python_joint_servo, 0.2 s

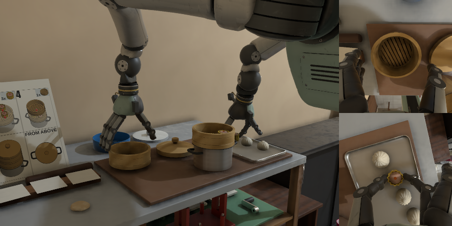R joints 97 33 -125 101 -57 -20 -103, 582 -226 42, 32 -12 -94, -21 -98 5, 30, tips 0 -25 145, 23 98 132, 0 23 146, -23 97 134. L joints 101 22 -125 75 -62 17 -130, 625 197 89, 0 0 -100, -7 -100 0, 126, tips 0 83 141, 23 -81 143, 0 -81 143, -23 -80 143. Torso joints 755. Base. Camera -270 704 432, 78 -58 -24, -59 -81 1
right.servo_j([1.690, 0.581, -2.182, 1.761, -0.992, -0.355, -1.790])
right.gripper.move(0.030)
right.move_thumb(0.000, -0.025, 0.145)
right.move_index(0.023, 0.098, 0.132)
right.move_middle(0.000, 0.023, 0.146)
right.move_ring(-0.023, 0.097, 0.134)
left.servo_j([1.764, 0.389, -2.190, 1.314, -1.076, 0.299, -2.267])
left.gripper.move(0.126)
left.move_thumb(0.000, 0.083, 0.141)
left.move_index(0.023, -0.081, 0.143)
left.move_middle(0.000, -0.081, 0.143)
left.move_ring(-0.023, -0.080, 0.143)
torso.move(0.755)
base.move(0.000, 0.000, 0.000)

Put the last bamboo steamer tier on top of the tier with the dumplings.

right.servo_j([1.696, 0.584, -2.180, 1.766, -0.997, -0.352, -1.788])
right.gripper.move(0.015)
right.move_thumb(0.000, -0.023, 0.144)
right.move_index(0.023, 0.094, 0.135)
right.move_middle(0.000, 0.019, 0.145)
right.move_ring(-0.023, 0.098, 0.133)
